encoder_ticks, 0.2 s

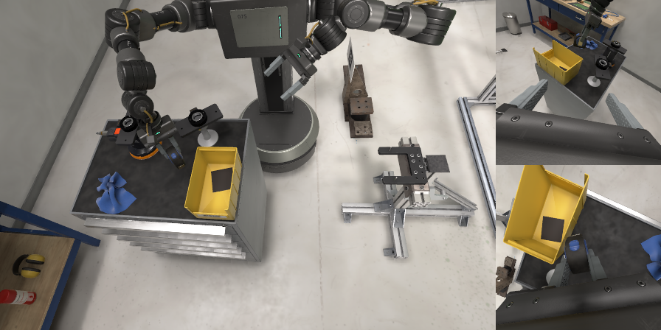R joints 122 24 -119 68 -70 31 -80, 670 -259 989, 20 16 -97, 60 -80 -1, 32. L joints 106 49 -71 136 -53 -4 -52, 463 85 1079, 43 -75 -50, -87 -50 0, 110. Torso joints 587. Camera 1118 169 1772, -45 -18 -87, -11 98 -15
3430,2320,690,2822,1249,2401,1132,32,3257,2600,1239,3595,1445,2001,1457,110,587

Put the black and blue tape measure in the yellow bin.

3413,2228,672,2708,1266,2459,1074,0,3257,2601,1240,3596,1445,2001,1457,110,587
